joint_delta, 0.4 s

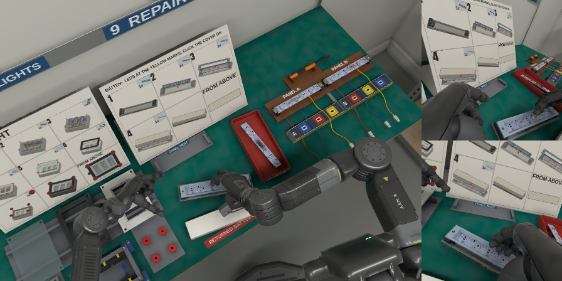R joints 96 -1 -90 108 -135 82 -67, 407 194 61, -3 38 -93, 99 10 1, 70, tips 15 4 124, 21 89 125, 4 89 125, -13 90 121, -28 92 108. L joints 107 95 -102 102 144 -50 -6, 433 358 102, -12 -78 -62, -99 15 0, 71, tips 16 12 123, 15 -105 124, 6 -44 74, -10 -40 66, -21 -39 60. Torso joints 178. Base. Camera 87 279 1191, 40 -8 -91, -18 -98 0

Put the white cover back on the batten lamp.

R374608498656287367617501i500500500m500500500r500500500l500500500 L501501502500499498501499t501500500i500499500m500500500r500500500l500500500 T499 B500500500
